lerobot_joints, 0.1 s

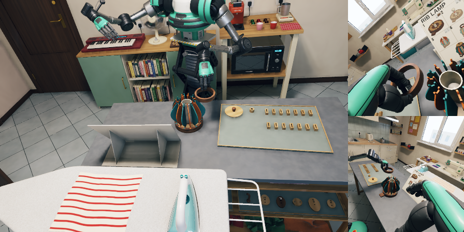R joints 60 40 -23 78 106 -103 -22, 468 -207 1267, -34 34 -88, 42 89 18, 96, tips 15 -12 123, 21 106 124, 4 106 125, -13 107 122, -28 104 102. L joints -14 35 9 132 3 -87 52, 390 382 1026, 11 7 -99, -76 -64 -13, 4, tips 15 -36 124, 24 -56 125, 6 -55 126, -10 -43 56, -22 -42 51. Torso joints 405. Base. Camera 1289 1050 1764, -53 -56 -63, -64 76 -13
{"right_j1.pos": 60.2, "right_j2.pos": 40.2, "right_j3.pos": -22.6, "right_j4.pos": 78.1, "right_j5.pos": 105.8, "right_j6.pos": -103.4, "right_j7.pos": -22.2, "right_grip.pos": 100, "right_thumb_x.pos": 15.0, "right_thumb_y.pos": -12.0, "right_thumb_z.pos": 123.1, "right_index_x.pos": 21.1, "right_index_y.pos": 105.7, "right_index_z.pos": 124.2, "right_middle_x.pos": 4.0, "right_middle_y.pos": 106.2, "right_middle_z.pos": 125.3, "right_ring_x.pos": -12.5, "right_ring_y.pos": 106.7, "right_ring_z.pos": 121.6, "right_little_x.pos": -28.1, "right_little_y.pos": 104.4, "right_little_z.pos": 102.2, "left_j1.pos": -14.4, "left_j2.pos": 35.2, "left_j3.pos": 8.7, "left_j4.pos": 132.0, "left_j5.pos": 3.4, "left_j6.pos": -87.0, "left_j7.pos": 52.3, "left_grip.pos": 4, "left_thumb_x.pos": 14.9, "left_thumb_y.pos": -35.9, "left_thumb_z.pos": 124.1, "left_index_x.pos": 23.7, "left_index_y.pos": -55.8, "left_index_z.pos": 125.3, "left_middle_x.pos": 6.5, "left_middle_y.pos": -54.6, "left_middle_z.pos": 125.6, "left_ring_x.pos": -10.1, "left_ring_y.pos": -43.2, "left_ring_z.pos": 55.8, "left_little_x.pos": -21.9, "left_little_y.pos": -41.9, "left_little_z.pos": 50.6, "t1.pos": 404.8, "forward.pos": 0.0, "left.pos": 0.0, "turn_left.pos": 0.0}

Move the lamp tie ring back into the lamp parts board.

{"right_j1.pos": 60.2, "right_j2.pos": 40.2, "right_j3.pos": -22.6, "right_j4.pos": 78.2, "right_j5.pos": 105.8, "right_j6.pos": -103.4, "right_j7.pos": -22.2, "right_grip.pos": 100, "right_thumb_x.pos": 14.9, "right_thumb_y.pos": -11.9, "right_thumb_z.pos": 123.1, "right_index_x.pos": 21.1, "right_index_y.pos": 105.6, "right_index_z.pos": 124.2, "right_middle_x.pos": 3.9, "right_middle_y.pos": 106.2, "right_middle_z.pos": 125.3, "right_ring_x.pos": -12.6, "right_ring_y.pos": 106.7, "right_ring_z.pos": 121.6, "right_little_x.pos": -28.1, "right_little_y.pos": 104.3, "right_little_z.pos": 102.2, "left_j1.pos": -18.9, "left_j2.pos": 35.2, "left_j3.pos": 16.9, "left_j4.pos": 130.9, "left_j5.pos": 6.4, "left_j6.pos": -84.4, "left_j7.pos": 50.6, "left_grip.pos": 0, "left_thumb_x.pos": 16.9, "left_thumb_y.pos": -53.3, "left_thumb_z.pos": 117.7, "left_index_x.pos": 22.2, "left_index_y.pos": -47.9, "left_index_z.pos": 122.4, "left_middle_x.pos": 5.7, "left_middle_y.pos": -46.6, "left_middle_z.pos": 121.7, "left_ring_x.pos": -10.4, "left_ring_y.pos": -42.7, "left_ring_z.pos": 56.0, "left_little_x.pos": -21.2, "left_little_y.pos": -41.1, "left_little_z.pos": 51.2, "t1.pos": 404.8, "forward.pos": 0.0, "left.pos": -0.2, "turn_left.pos": 0.0}
